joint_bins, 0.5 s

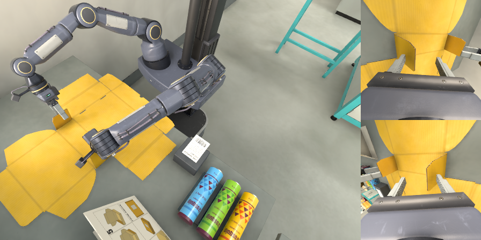R joints 7 58 12 44 2 78 0, 658 -152 117, 2 53 -84, -2 -84 -53, 81. L joints 0 62 14 41 0 76 5, 661 61 116, -1 -54 -84, -2 -84 54, 81. Torso joints 436. Base. Camera 785 490 927, -47 -26 -84, -62 78 11

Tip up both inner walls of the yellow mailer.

142 80 113 185 109 119 116 231 144 75 119 196 106 117 123 231 128 128 128 128
